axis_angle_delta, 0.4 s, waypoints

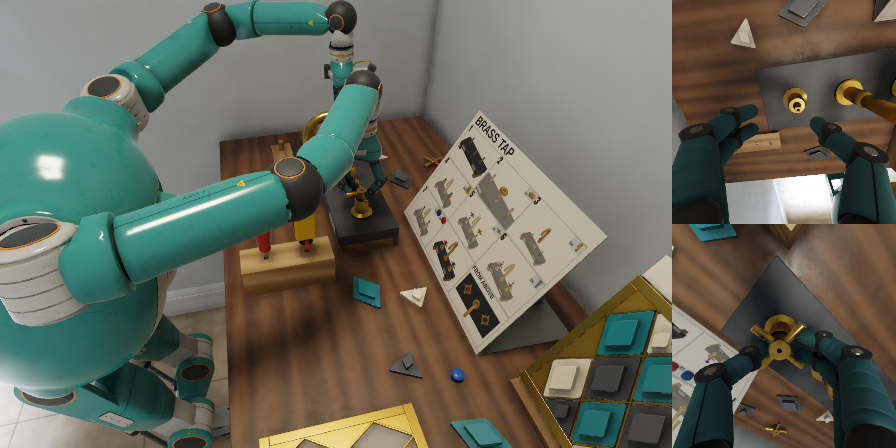R 552 92 123, -1 -1 -100, -72 69 0, 26, tips 0 -23 145, 12 21 146, -12 20 146. L 565 330 188, 0 0 -100, -17 -98 0, 57, tips 0 38 145, 12 -37 146, -12 -36 146. Base. Camera 348 -658 692, 15 74 -65, 98 -21 -2

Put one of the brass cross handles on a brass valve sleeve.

right position: 0.0 0.0 0.5; rotation: -0.26 0.96 0.09 0.2; gripper: 2.6; thumb: 0.0 -0.2 0.0; index: 0.0 0.0 0.0; middle: 0.0 0.0 0.0
left position: 0.6 0.2 0.0; rotation: 0.00 0.00 1.00 5.0; gripper: 5.8; thumb: 0.0 0.0 0.0; index: 0.0 0.0 0.0; middle: 0.0 0.0 0.0
base: 0.0 0.0 0.0
